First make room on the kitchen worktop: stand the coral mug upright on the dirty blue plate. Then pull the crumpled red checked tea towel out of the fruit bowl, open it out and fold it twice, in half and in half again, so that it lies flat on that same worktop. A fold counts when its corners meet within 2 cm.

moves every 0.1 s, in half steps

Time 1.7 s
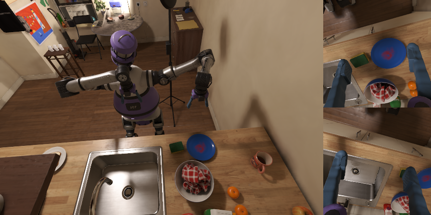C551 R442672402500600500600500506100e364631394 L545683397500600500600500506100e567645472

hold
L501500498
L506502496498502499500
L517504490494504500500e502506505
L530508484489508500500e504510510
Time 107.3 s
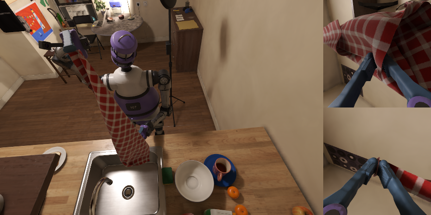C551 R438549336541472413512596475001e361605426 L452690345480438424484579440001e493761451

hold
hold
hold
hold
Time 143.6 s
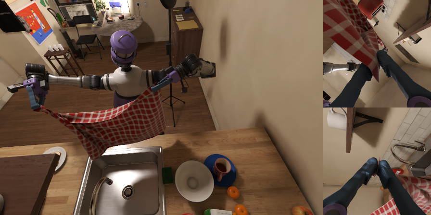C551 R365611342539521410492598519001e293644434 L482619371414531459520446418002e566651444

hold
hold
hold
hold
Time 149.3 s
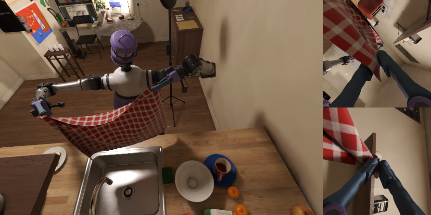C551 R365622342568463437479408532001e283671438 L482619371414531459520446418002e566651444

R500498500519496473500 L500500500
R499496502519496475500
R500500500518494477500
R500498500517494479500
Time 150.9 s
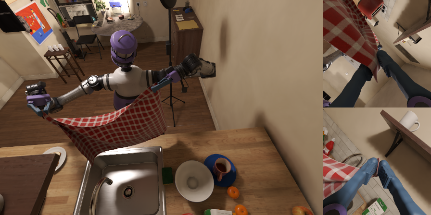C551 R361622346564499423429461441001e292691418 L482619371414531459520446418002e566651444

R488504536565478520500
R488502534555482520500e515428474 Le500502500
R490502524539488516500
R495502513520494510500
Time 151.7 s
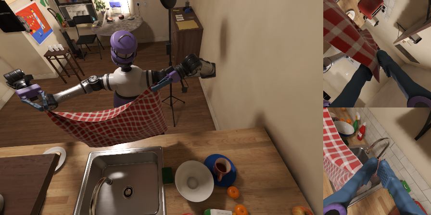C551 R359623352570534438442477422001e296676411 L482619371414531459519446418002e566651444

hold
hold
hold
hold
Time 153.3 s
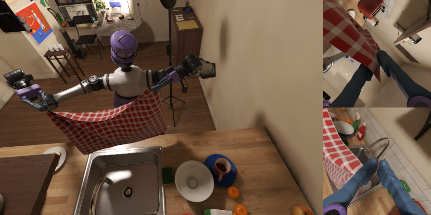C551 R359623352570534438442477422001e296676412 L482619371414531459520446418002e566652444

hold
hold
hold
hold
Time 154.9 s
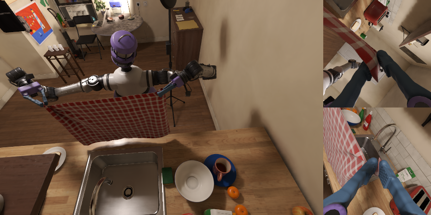C551 R343634369569540440443478421001e283681435 L487634377416534457516440422002e571663453

hold
hold
hold
hold
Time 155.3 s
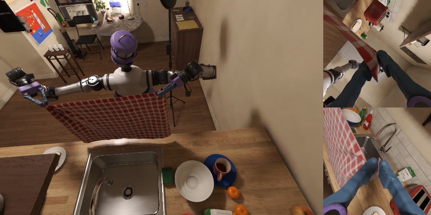C551 R343634369569540440443478421001e283681436 L487634378416534457515440422002e571663454

hold
hold
hold
hold
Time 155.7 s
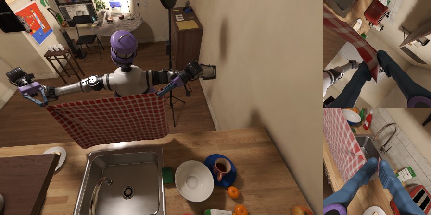C551 R343634369569540440443478421001e283681436 L487634378416534457515440422002e571663454

hold
hold
hold
hold
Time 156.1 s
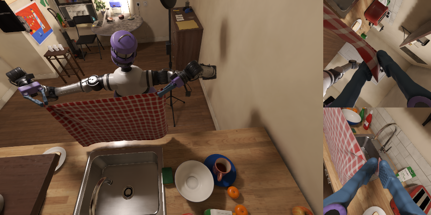C551 R343634369569540440443478421001e283681436 L487634378416534457515440422002e571663454

hold
hold
hold
hold
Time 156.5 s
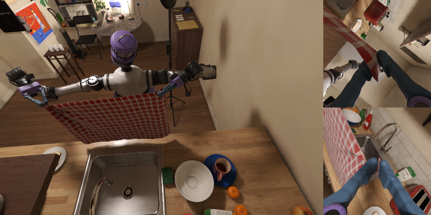C551 R343634369569540440443478421001e283681436 L487634378416534457515440422002e571663454

hold
hold
hold
hold
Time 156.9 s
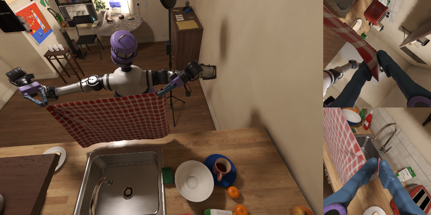C551 R343634369569540440443478421001e283681436 L487634378416534457515440422002e571663454

hold
hold
hold
hold
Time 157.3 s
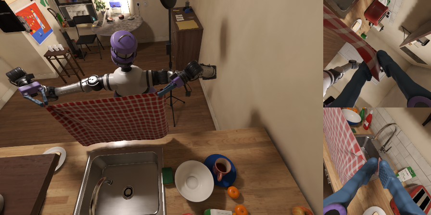C551 R343634369569540440443478421001e283681436 L487634378416534457515440422002e571663454

hold
hold
hold
hold
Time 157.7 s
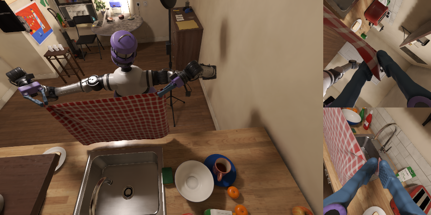C551 R343634369569540440443478421001e283681436 L487634378416534457515440422002e571663454

hold
hold
hold
hold
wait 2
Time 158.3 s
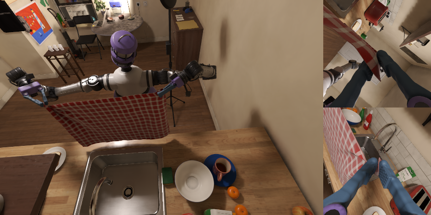C551 R343634369569540440443478421001e283681436 L487634378416534457515440422002e571663454

hold
hold
hold
hold
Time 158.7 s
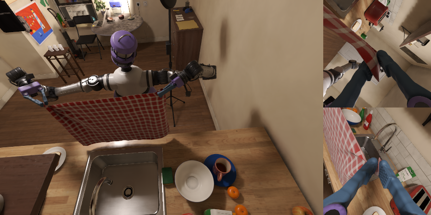C551 R343634369569540440443478421001e283681436 L487634378416534457515440422002e571663454

hold
hold
hold
hold
hold
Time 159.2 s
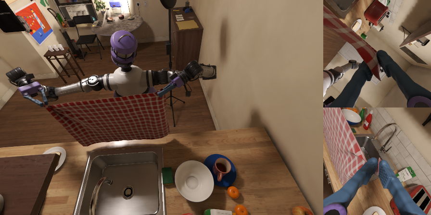C551 R343634369569540440443478421001e283681436 L487634378416534457515440422002e571663454

hold
hold
hold
hold
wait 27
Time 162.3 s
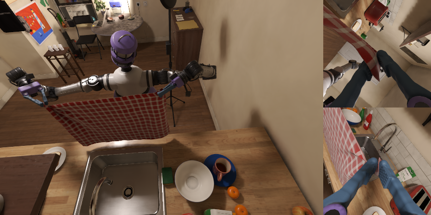C551 R343634369569540440443478421001e283681436 L487634378416534457515440422002e571663454

hold
hold
hold
hold
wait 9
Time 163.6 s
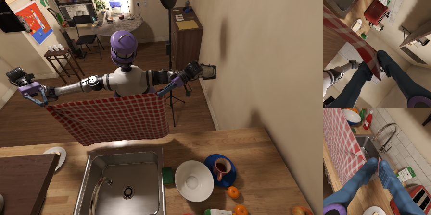C551 R343634369569540440443478421001e283681436 L487634378416534457515440422002e571663454

R496500511 L504498510
R495500524 L504498523
R496498531 L503498529
R498498532499500504500 L503498529e504504521
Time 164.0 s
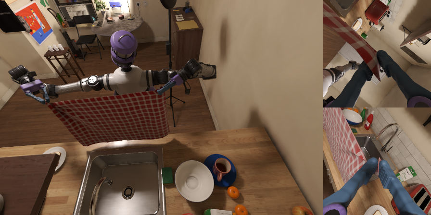C551 R343634374569541440443478421001e282680442 L487634382417534457516440422002e572664456

R496500531 L502500527
R496500531e490470584 L502500527
R498500532497500501500e494458597 L501498529
R498498532 L501498529
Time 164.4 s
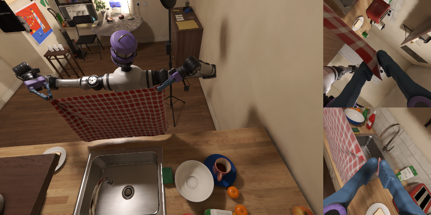C551 R343634381568541439444476421001e280673458 L487635388417534457516440422002e573666459

R498498532 L502500527
R497500529 L501502524
R496504531499500502500 L501510524
R497506529 L501516520
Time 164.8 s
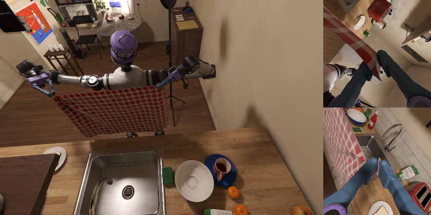C551 R343635388568541439444476421001e281670470 L486636394417534457516440422002e573668463

R499514523 L503522510
R498522514 L502524501
R497528507499498502500 L503526493
R497530501 L504524484
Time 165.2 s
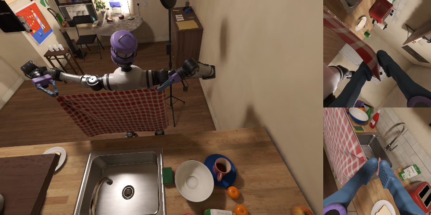C551 R343640391568541440445475420001e282670479 L486642393416534457516440422002e574671465

R497528490500500500500 L503518475499500497500
R497526480 L504512469
R499518470 L503508465499500497500
R500510463500502500500 L506504464497500497500
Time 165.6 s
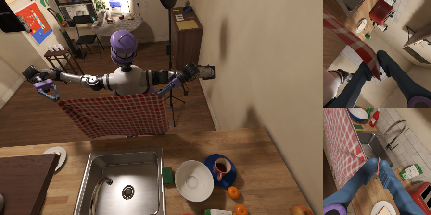C551 R344645386569541440445475420001e282670479 L486645387417535457514439422002e574670463

R499506459501502498500 L507504462497500497500
R499506459 L504504463497498497500
R499506459 L504506463497498497500
R499504459500502500500 L504506463497500497500
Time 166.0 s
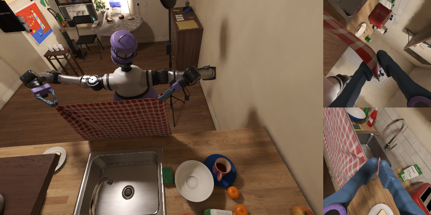C551 R344646377569541440444476420001e281671471 L487646379418536456513437424002e573668458

R499504459 L506508464498500495500e494482483
R499504459501502498500 L505510461498500495500
R499506459 L505514461497500497500
R500508457503502499500 L506522459496500494500
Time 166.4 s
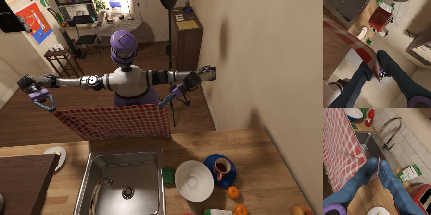C551 R345647369569541440443478421001e280673461 L488649371419538456510435425002e572665454

R501514455 L506526459494500493500
R500520452503504499500 L504530458496500494500
R499526454503504499500 L505534457497500492500
R501530455503506499500 L505540455495500491500
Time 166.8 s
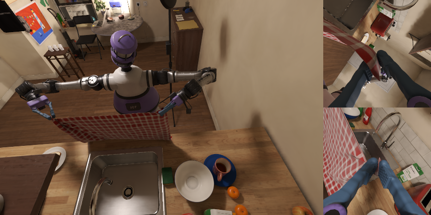C551 R345652359568541440442480421001e280677451 L488656362420541456505432427002e571665450

R500536452504506500500 L506546453494500493500
R501544449507506499500 L507548451494500493500
R500550446508508497500 L507548451495502491500e493498475
R499554444507510494500 L505548450493502491500e491494475
